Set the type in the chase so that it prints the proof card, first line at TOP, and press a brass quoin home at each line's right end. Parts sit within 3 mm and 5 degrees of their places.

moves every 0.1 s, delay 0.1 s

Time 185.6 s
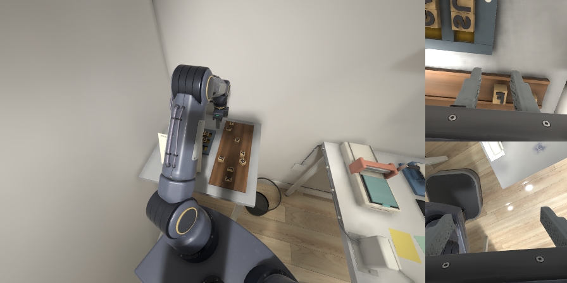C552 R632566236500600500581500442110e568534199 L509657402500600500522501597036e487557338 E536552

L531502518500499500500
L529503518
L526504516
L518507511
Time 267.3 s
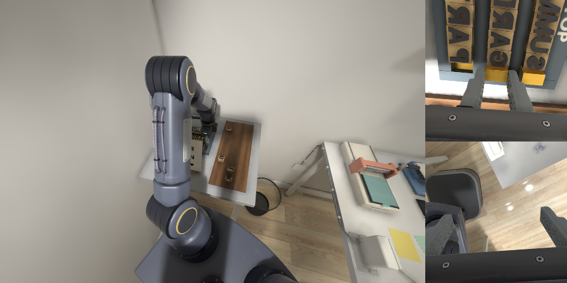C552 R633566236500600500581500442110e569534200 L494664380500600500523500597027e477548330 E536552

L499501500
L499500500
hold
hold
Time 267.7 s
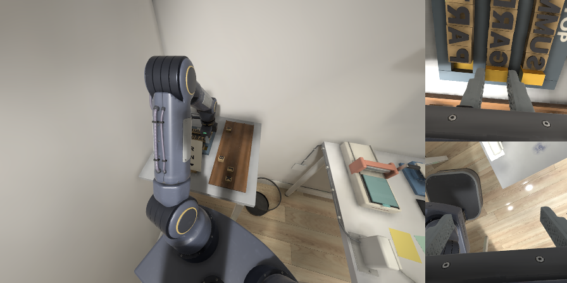C552 R633566236500600500581500442110e569534199 L494664380500600500523500597027e477548330 E536552

L499501499500500500515
L499501499500500500509
hold
hold
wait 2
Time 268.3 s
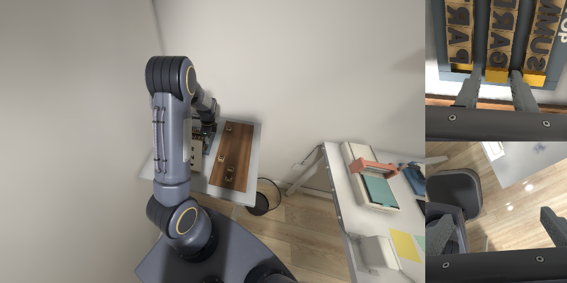C552 R632566236500600500581500442110e569534199 L494664380500600500522500597036e477548330 E536552

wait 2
L500496500
L500492499
L499485499500501500500
L498478499
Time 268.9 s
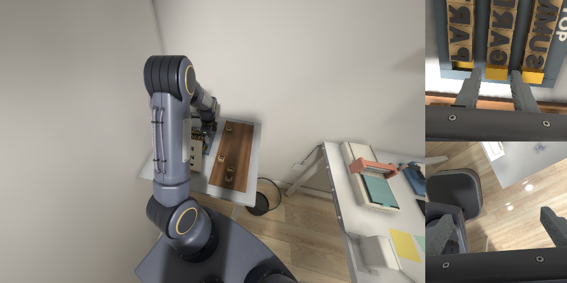C552 R632566236500600500581500442110e569534199 L494662380500600499523500597036e477547329 E536552

L498472500501501500500
L498469500
L495468499
L492468498499500500504
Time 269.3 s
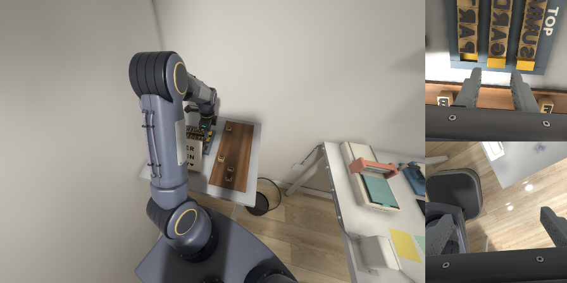C552 R632566236500600500581500442110e569534199 L493651380500600500524500597036e473543323 E536552

L489469497
L489470497
L488470496
L486470495500500500497
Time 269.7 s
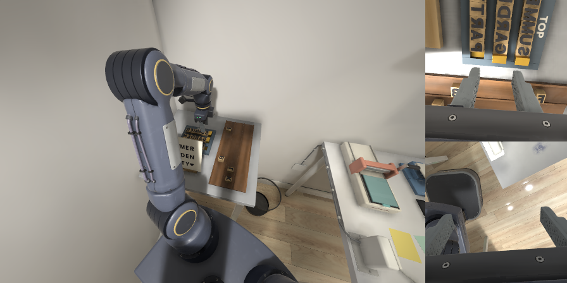C552 R633566236500600500581500442110e569534199 L489638379500600500524500597040e468539316 E536552

L484472493
L483474490
L484478486
L484481482
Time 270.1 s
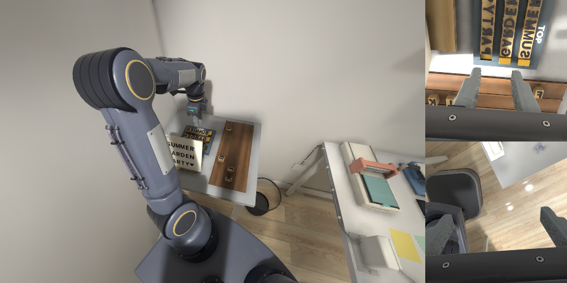C552 R633566236500600500581500442110e569534199 L482626376501600500524500597037e461537309 E536552

L483483479
L482484476
L484486475500499500500
L484488474
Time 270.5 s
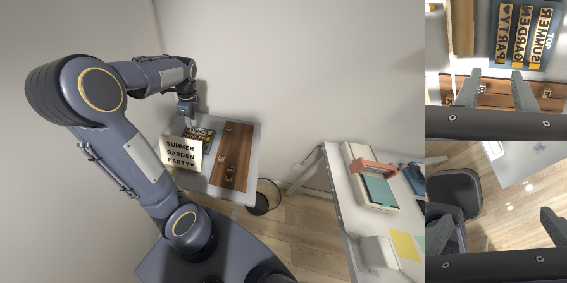C552 R633566236500600500581500442110e569534199 L476619367501600500524500597037e451535299 E536552

L483491474
L484493475
L489496483
L496499494500499501500
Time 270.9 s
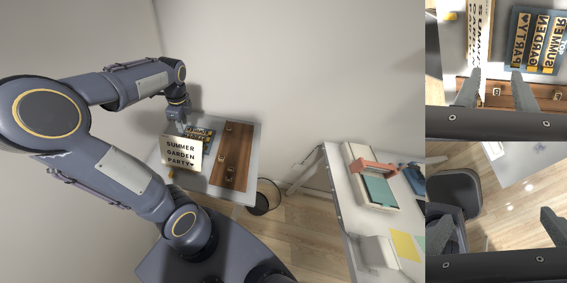C552 R633566236500600500581500442110e569534199 L469616357501600500523500597037e441537288 E536552

hold
hold
L492500489
L484501479
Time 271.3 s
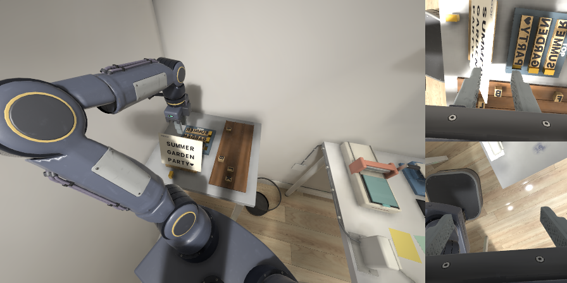C552 R633566236500600500581500442110e569534199 L469616356500600500522500597037e440537286 E536552

L480504474500499499500
L481506475
L482509475500498500500
L483510475
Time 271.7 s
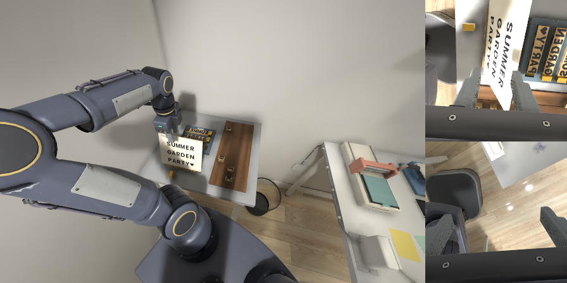C552 R633566236500600500581500442110e569534200 L461618346501600500521500598037e433540277 E536552

L484514476
L486517479499499500500
L488523483499498500500
L491526486
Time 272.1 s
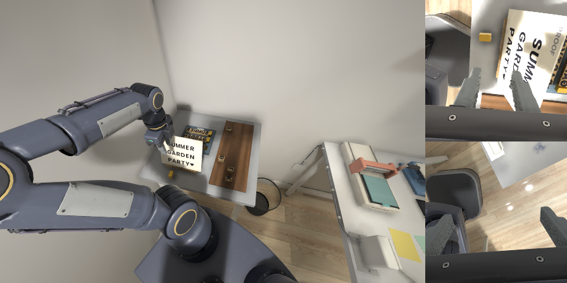C552 R633566236500600500581500442110e569534200 L455624337500600500519500598037e429543267 E536552

L492529488500499500500
L493529491
L495530493500499501500
L497530495
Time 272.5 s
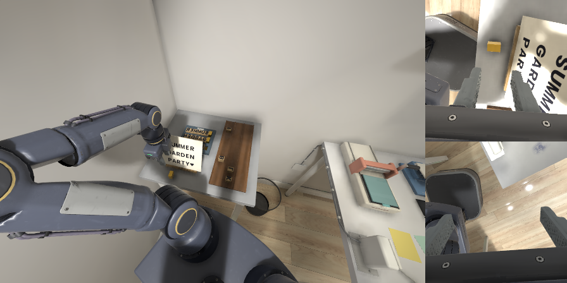C552 R633566236500600500581500442110e569534200 L452637332500600500518500598037e430543265 E536552

L499531497500499500500
L499531498
L499529499
L499527499
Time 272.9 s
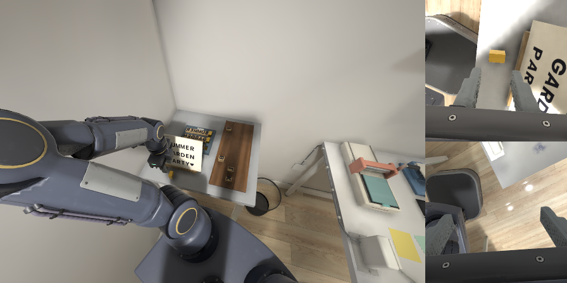C552 R633566236500600500581500442110e569534200 L451650331500600499517501599037e435539274 E536552

L499522500
L500516500
L500511501
L500507500
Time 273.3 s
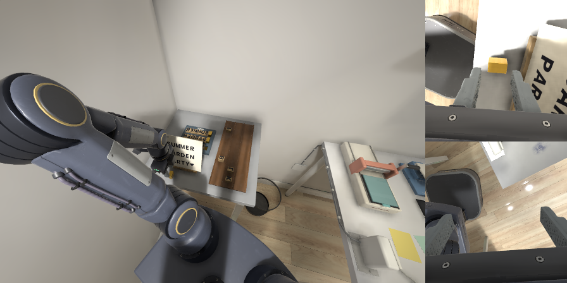C552 R633566236500600500581500442110e569534200 L451659331500600499517501599037e442536286 E536552

L500503500
hold
hold
L501501500
L502504500
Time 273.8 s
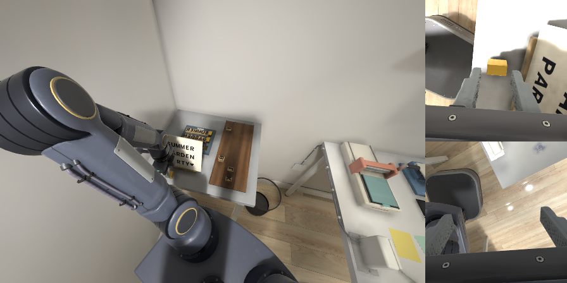C552 R633566236500600500581500442110e569534200 L451660331500600499517500599037e444536289 E536552

L502507500
L501508500
L500508500
L500509499
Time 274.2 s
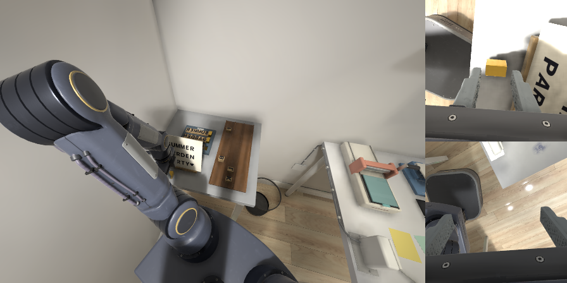C552 R633566236500600500581500442110e569534200 L452663331500600499517501599037e447535294 E536552

L500508499
L499506500
L499504500
hold
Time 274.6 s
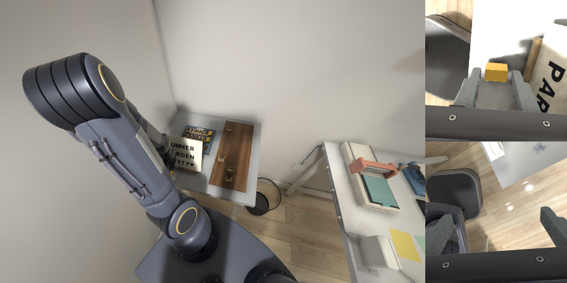C552 R633566236500600500581500442110e569534199 L452666331500600499517501599037e452536300 E536552

hold
hold
L500499499500500500481
hold
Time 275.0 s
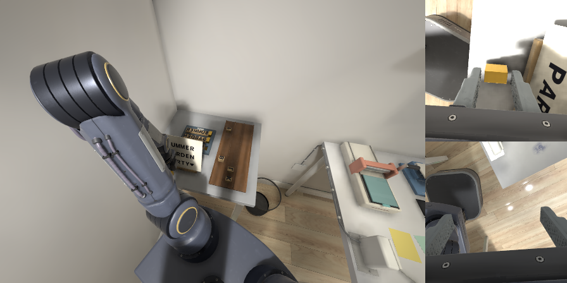C552 R633566236500600500581500442110e569534200 L452666331500600499517500599037e452536301 E536552

hold
L499500500
hold
hold
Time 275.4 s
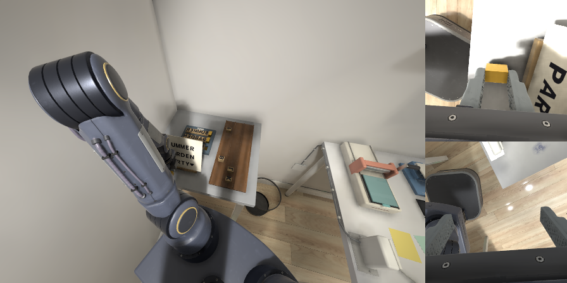C552 R633566236500600500581500442110e569534200 L452666331500600499517501599027e452536301 E536552

L500500500
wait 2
L500496500
L500492499
L499484499
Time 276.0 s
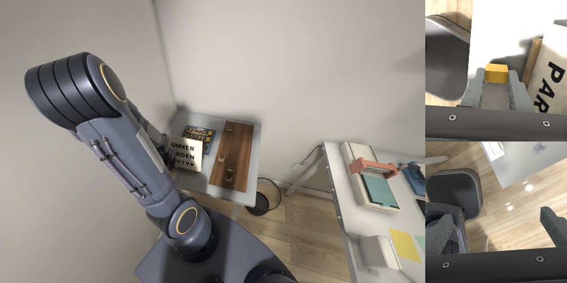C552 R633566236500600500581500442110e569534199 L452665331500600499517501599027e451536300 E536552

L499478498
L498472498e463508453
L498469498
L498467500
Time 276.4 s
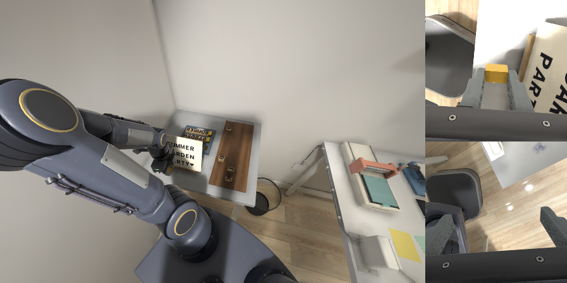C552 R633566236500600500581500442110e569534200 L451656330500600500517500599027e440537284 E536552

L499465500500501500500
L500465501
L501467501
L502468503e489509486
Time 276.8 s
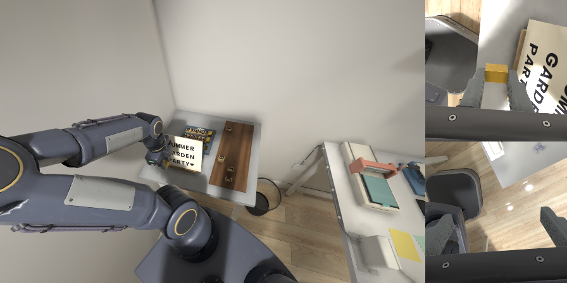C552 R633566236500600500581500442110e569534200 L451641331500600500518500598027e430542268 E536552

L504469505
L505469506500501500500
L505469506
L507470507500501500500
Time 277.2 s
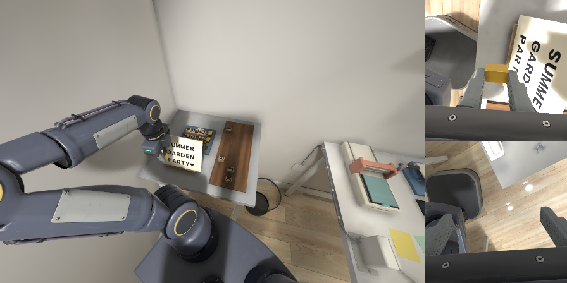C552 R633566236500600500581500442110e569534200 L453628333500600500518500598027e427545263 E536552

L510472510
L514475515499501500500
L516480518
L518483521500501500500
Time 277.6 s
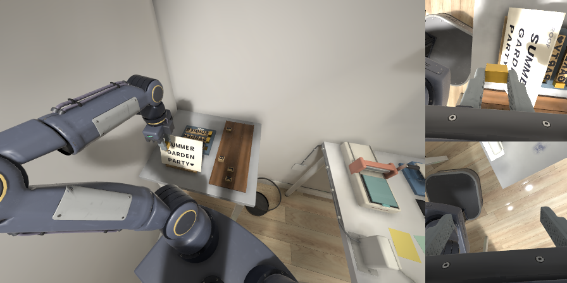C552 R633566236500600500581500442110e569534200 L457617338500600499519501598027e428544266 E536552

L518487522
L519489523501501500500
L520492523
L521495523500501499500
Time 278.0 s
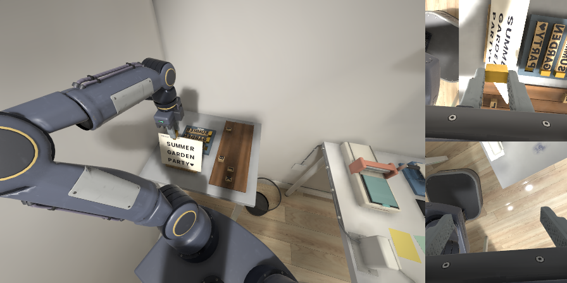C552 R633566236500600500581500442110e569534200 L466611348500600500521500598027e435539278 E536552

L522498523
L521502524500501500500
L521506524
L520509524501501500500
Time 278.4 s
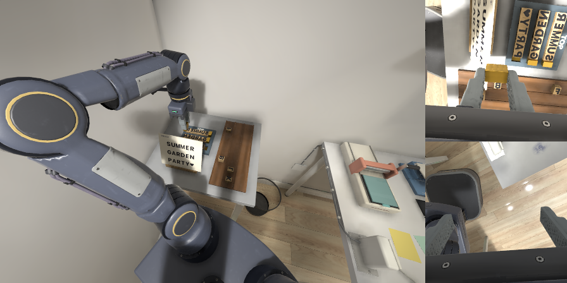C552 R633566236500600500581500442110e569534199 L474612357500600499522501598027e441537287 E536552

L519511524
L518513522501501500500
L518515521500501500500
L517517518500501499500
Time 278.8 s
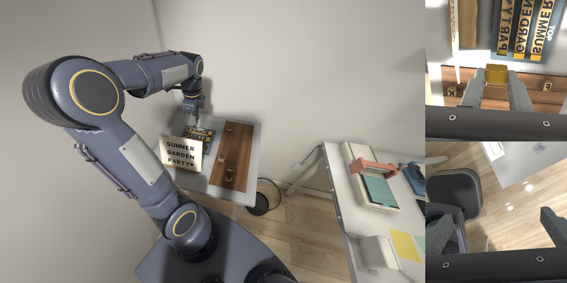C552 R633566236500600500581500442110e569534199 L482617367500600500523500597027e451535298 E536552

L516521515
L513525507
L510529500
L507532496
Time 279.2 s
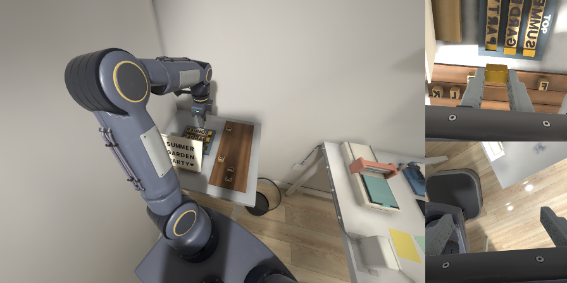C552 R633566236500600500581500442110e569534199 L489627373500600500524500597027e459536307 E536552

L505531495
L503531495
L502531496
L501531496e515505513
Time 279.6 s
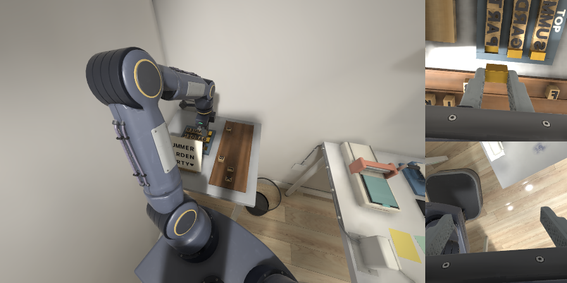C552 R633566236500600500581500442110e569534199 L491641371500600500524500597027e463538312 E536552

L500530496
L499528496
L498526496
L499521498
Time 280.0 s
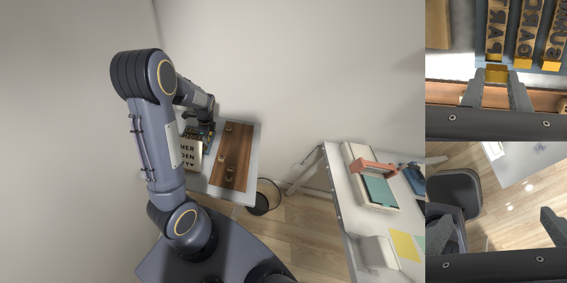C552 R632566236500600500581500442110e569534199 L491655370500600500524500597027e469541319 E536552

L499516498
L499510498
L500506499
hold
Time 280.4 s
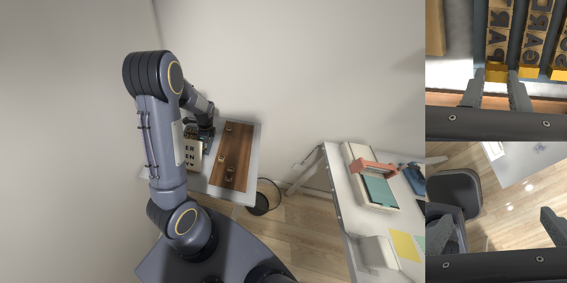C552 R632566236500600500581500442110e569534199 L491660369500600500524500597027e471542322 E536552

L499500499
hold
L499499499
hold
L499500498500501500500
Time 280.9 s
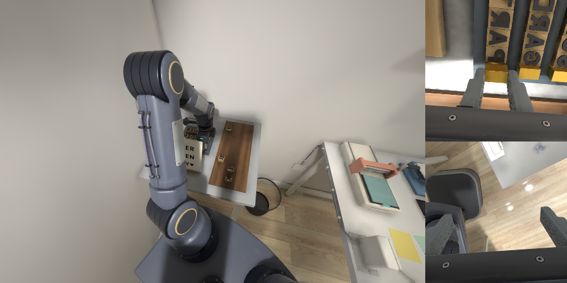C552 R632566236500600500581500442110e569534199 L491661369500600500524500597027e471542322 E536552

L499501498
L499501498
hold
hold
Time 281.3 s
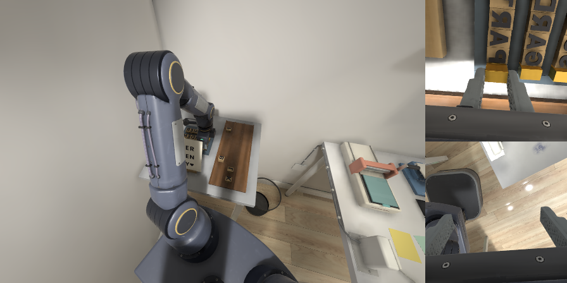C552 R633566236500600500581500442110e569534199 L491661369500600500525500597027e471542322 E536552

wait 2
L499500500
L499501499
L499502499
L499503499
L499504499
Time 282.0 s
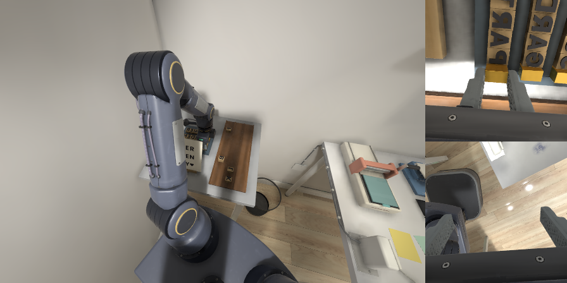C552 R632566236500600500581500442110e569534199 L491662369500600500525500597027e472543323 E536552

L499504499
L499503499
L499503499
L500502499
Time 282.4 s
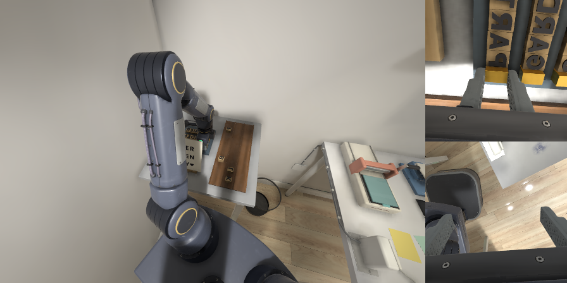C552 R632566236500600500581500442110e569534199 L491664369501600500524500597027e472543324 E536552

L500501499
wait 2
L499500499
L499501499
L499502499
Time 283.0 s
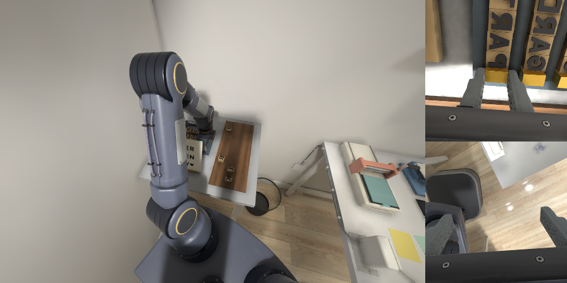C552 R632566236500600500581500442110e569534199 L491665369500600500525500597027e473544324 E536552

L499503499
L499504499
L499505498
L499506498
L499507498
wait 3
L499506498
L499504498
L499502498
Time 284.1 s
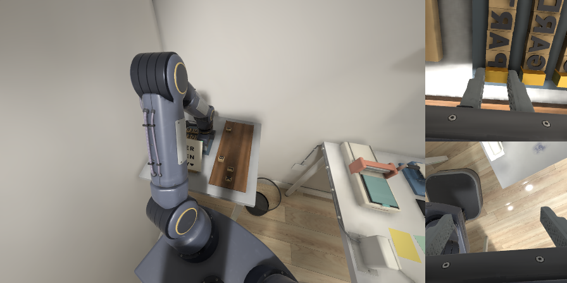C552 R633566236500600500581500442110e569534200 L491665369500600500525500597027e473544325 E536552

L499500498
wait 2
L500500498500500500515
L500500498500500500509
hold
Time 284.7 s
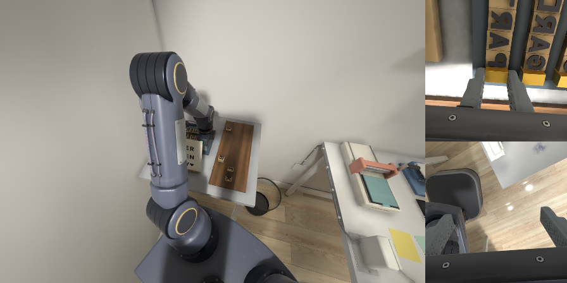C552 R632566236500600500581500442110e569534199 L491664369500600500524500597027e473544324 E536552

hold
hold
hold
hold
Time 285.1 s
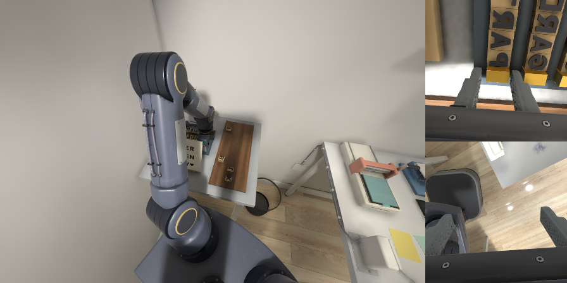C552 R632566236500600500581500442110e569534199 L491665368500600500525500597036e473544324 E536552

hold
L499496499
L499492499
L499490499
L499490500
L498493501
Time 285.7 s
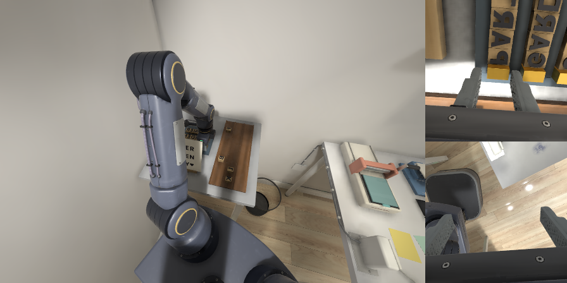C552 R632566236500600500581500442110e569534199 L491662368500600500525500597036e472543323 E536552

hold
L499499500
L499499500
L499499500500500500471
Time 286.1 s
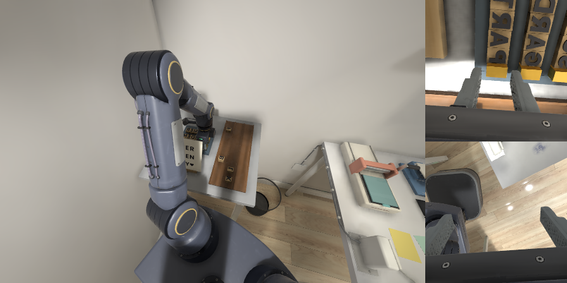C552 R633566236500600500581500442110e569534199 L490660369500600500525500597036e471542322 E536552

hold
hold
hold
hold
hold
